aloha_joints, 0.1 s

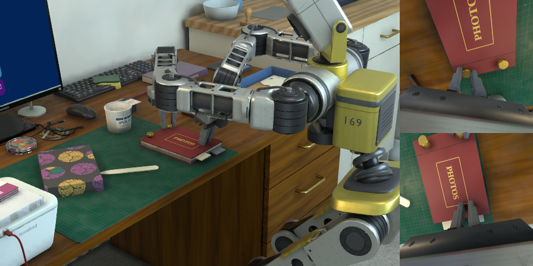R joints 95 -1 -95 104 -105 92 -66, 363 76 41, 34 -5 -94, -15 -99 0, 10. L joints 91 12 -90 70 91 -90 -159, 516 32 44, 0 0 -100, 60 80 0, 21. Torso joints 233. Base. Camera -524 1561 843, 47 -78 -41, -86 -52 -1
[1.586, 0.209, -1.576, 1.214, 1.586, -1.576, -2.781, 0.19, 1.652, -0.021, -1.665, 1.815, -1.835, 1.598, -1.147, 0.09, 0.233, 0.000, 0.000, 0.000]

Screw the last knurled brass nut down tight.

[1.581, 0.209, -1.568, 1.213, 1.578, -1.581, -2.965, 0.28, 1.646, -0.020, -1.674, 1.813, -1.841, 1.592, -1.148, 0.09, 0.233, 0.000, 0.000, 0.000]
